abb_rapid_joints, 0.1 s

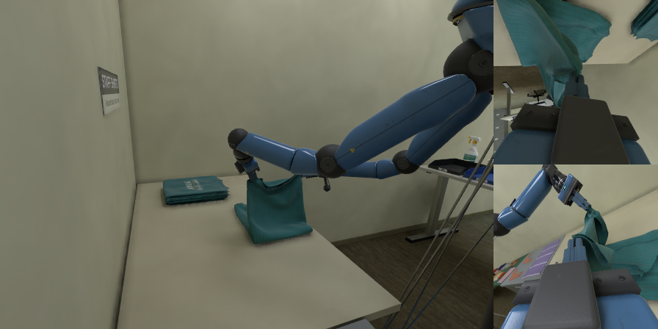R joints 0 23 56 93 -81 -79, 602 1 231, 17 98 3, 91 -15 -39, 3. L joints 13 41 60 38 -95 63, 696 219 242, 20 -58 -79, 90 -22 38, 4. Torso joints 756. Base. Camera 28 949 571, 67 -69 -27, -71 -70 3
T_ROB_R: MoveAbsJ [0.3,23.4,55.7,93.4,-80.9,-78.6], vmax, fine, tool0;
T_ROB_R: g_MoveTo 2.6;
T_ROB_L: MoveAbsJ [13.0,41.4,60.1,37.6,-95.3,62.8], vmax, fine, tool0;
T_ROB_L: g_MoveTo 3.8;
Set_torso [756.2];
Set_base [0.0,0.0,0.0];

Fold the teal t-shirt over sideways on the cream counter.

T_ROB_R: MoveAbsJ [0.6,28.4,42.7,98.6,-84.9,-83.4], vmax, fine, tool0;
T_ROB_R: g_MoveTo 0.0;
T_ROB_L: MoveAbsJ [12.7,42.2,58.1,37.3,-94.4,65.1], vmax, fine, tool0;
T_ROB_L: g_MoveTo 0.0;
Set_base [0.1,0.0,0.0];
